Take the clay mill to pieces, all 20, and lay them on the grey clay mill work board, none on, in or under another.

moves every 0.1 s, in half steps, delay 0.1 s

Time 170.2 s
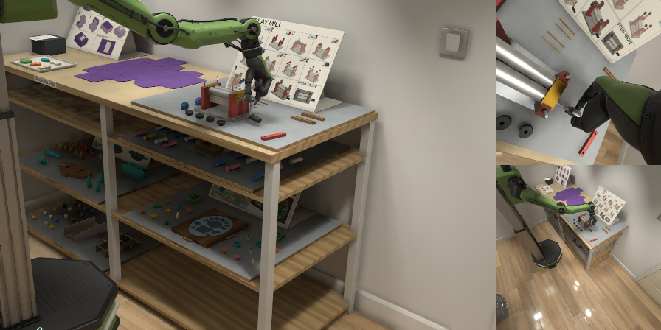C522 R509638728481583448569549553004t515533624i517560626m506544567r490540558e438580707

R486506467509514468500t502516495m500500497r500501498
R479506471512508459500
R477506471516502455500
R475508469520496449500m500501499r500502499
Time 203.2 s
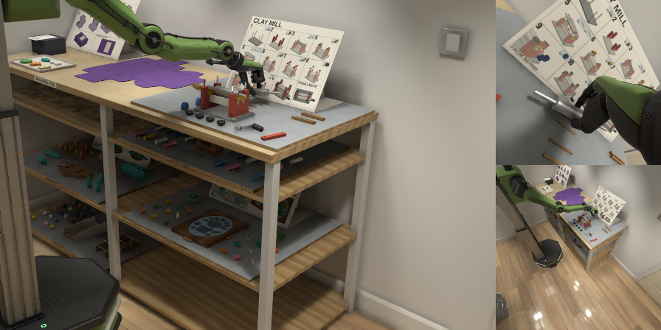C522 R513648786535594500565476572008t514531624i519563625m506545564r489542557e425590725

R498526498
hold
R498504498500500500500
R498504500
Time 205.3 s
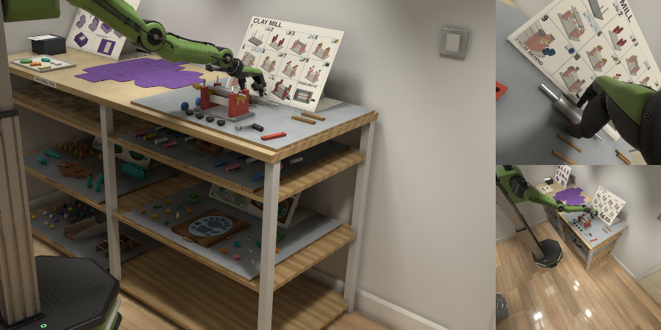C522 R513651786536593501564474572029t515514624i515573625m506543574r490540566e426589725

R477448471490500504500t499507500
R466456456488500505500t499508499
R455460444488500505500t500505500
R449460436486500503500
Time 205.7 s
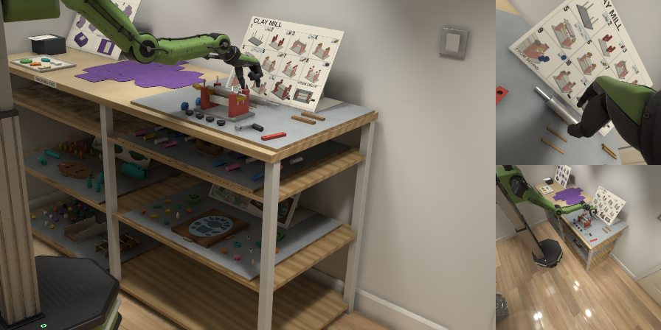C522 R509640780533594496565480573025t515518624i515573625m506543574r490540566e421598719

R445454432486498503500
R443454431484498501500
R443458429484498501500
R443466427484498501500
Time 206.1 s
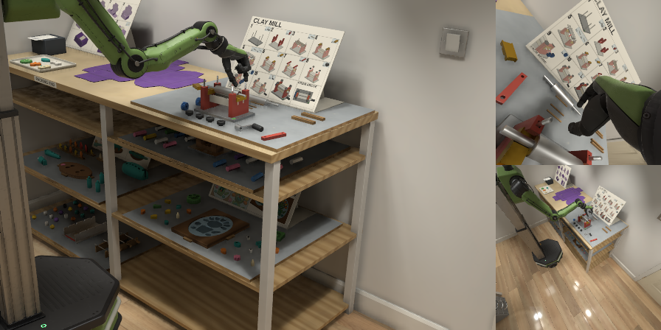C522 R497631766532594487565488575022t515521625i515573625m506543574r490540566e413606708

R453486440488498501500
R474518465
R491530486
hold
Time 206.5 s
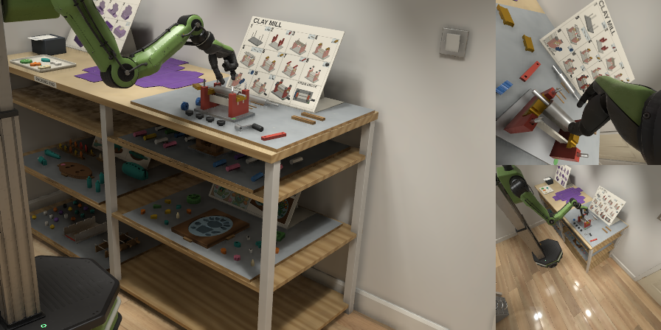C522 R488628754533592480564494577022t515521625i515573625m506543574r490540566e408611698

R502504500
hold
hold
hold
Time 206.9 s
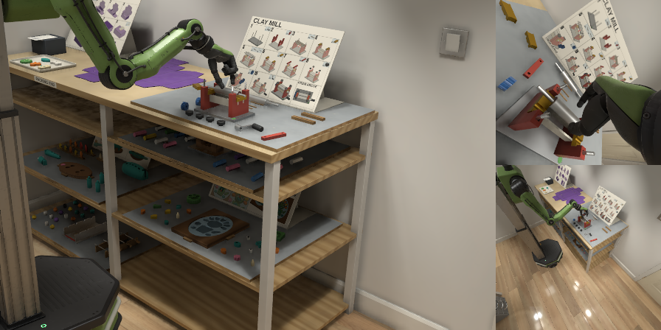C522 R487631754533592480564494577022t515521625i515573625m506543574r490540566e408611697

R500514502
R500528502
R500536502500500502500
R500532502
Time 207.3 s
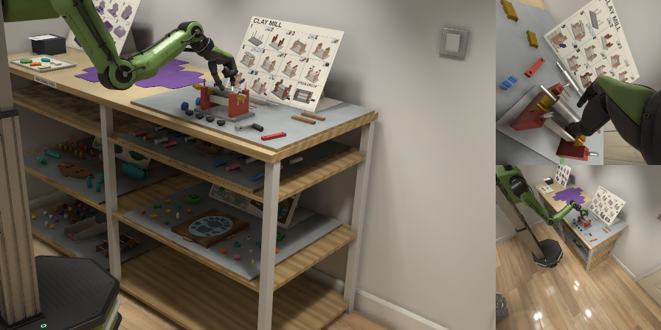C522 R488633754532592480564495577022t515521625i515573625m506543574r490540566e407612697

R500520502
R500508500
hold
hold
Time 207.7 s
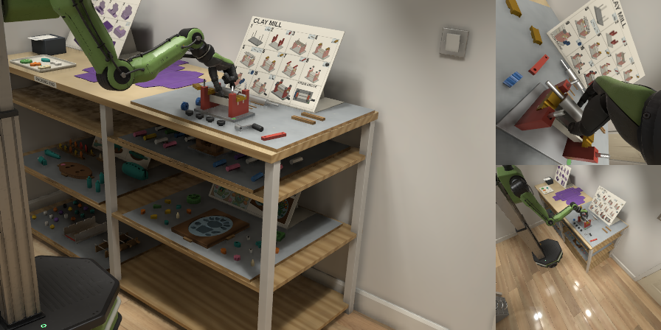C522 R488638754532593480564495577023t515521625i515573625m506543574r490540566e406612697

hold
Rt500505500i500496500
hold
Rt500505500i500496500
